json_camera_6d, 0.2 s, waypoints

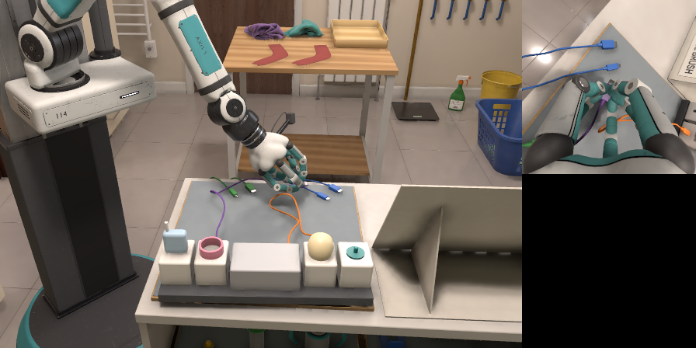R 88 18 1194, 65 64 42, -21 67 -71, 11, tips 0 -13 143, 8 -3 142, 6 9 143, -4 16 144, -13 -10 144. Base. Camera 1560, 0 -85 -53
{"arm": {"position": [0.088, 0.018, 1.194], "rotation": [0.732, -0.373, -0.570, -0.208, 0.674, -0.709], "gripper": 0.011, "thumb": [0.000, -0.013, 0.143], "index": [0.008, -0.003, 0.142], "middle": [0.006, 0.009, 0.143], "ring": [-0.004, 0.016, 0.144], "little": [-0.013, -0.010, 0.144]}, "base": [0.000, 0.000, 0.000]}

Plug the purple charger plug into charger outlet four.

{"arm": {"position": [0.086, 0.001, 1.180], "rotation": [0.724, -0.357, -0.591, -0.233, 0.680, -0.695], "gripper": 0.000, "thumb": [0.000, -0.009, 0.141], "index": [0.004, -0.001, 0.139], "middle": [0.003, 0.003, 0.139], "ring": [-0.002, 0.003, 0.138], "little": [-0.003, -0.001, 0.138]}, "base": [0.000, 0.000, 0.000]}
